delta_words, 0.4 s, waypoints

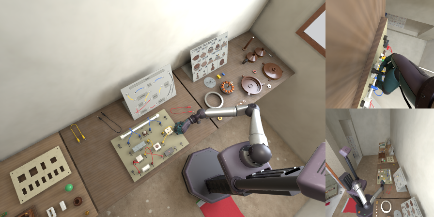R 202 1279 401, -89 44 14, -16 0 -99, 3, tips 16 33 106, 19 57 108, 6 45 63, -10 43 56, -22 42 50. Base. Camera 1323, 8 91 40, 100 -9 0

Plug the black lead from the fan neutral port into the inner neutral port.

R left 1 away 1 tipaway 0 open 10t501495501i499508500m500500507r500499505l501499504 B500500500
